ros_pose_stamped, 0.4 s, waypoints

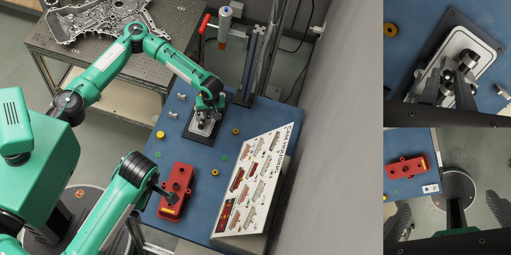R 501 -18 523, 0 0 -100, 0 -100 0, 110. L 512 532 106, -1 0 -100, -91 -41 1, 21. Base. Camera 747 -351 1672, -16 45 -88, 94 34 1
right_pose: {position: {x: 0.5009, y: -0.0179, z: 0.5234}, orientation: {x: 1.000, y: 0.000, z: -0.001, w: 0.001}}
right_gripper: {position: 0.1100}
left_pose: {position: {x: 0.5123, y: 0.5318, z: 0.1055}, orientation: {x: 0.841, y: -0.541, z: -0.002, w: 0.003}}
left_gripper: {position: 0.0210}
base: {forward: 0.0000, left: 0.0000, turn_left: 0.000}

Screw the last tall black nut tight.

right_pose: {position: {x: 0.5007, y: -0.0178, z: 0.5236}, orientation: {x: 1.000, y: 0.000, z: 0.000, w: 0.001}}
left_pose: {position: {x: 0.5130, y: 0.5317, z: 0.1055}, orientation: {x: 0.989, y: -0.148, z: -0.002, w: 0.004}}
base: {forward: -0.0001, left: 0.0000, turn_left: 0.000}
